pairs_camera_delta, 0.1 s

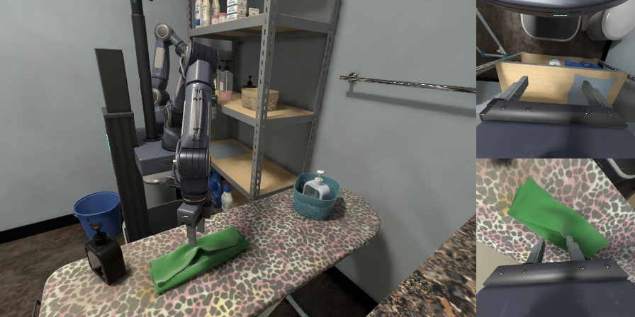R -116 214 625, -5 91 41, 26 -38 89, 43. L -167 -256 1307, -4 91 40, -53 -36 77, 110. Camera 1197, 4 -91 -41

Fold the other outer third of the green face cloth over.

R: position x=+19 y=-5 z=+14 rotation rx=-0.3 ry=+7.3 rz=+3.3 grip=+5 | L: position x=-27 y=-12 z=+23 rotation rx=+0.1 ry=-0.1 rz=+0.1
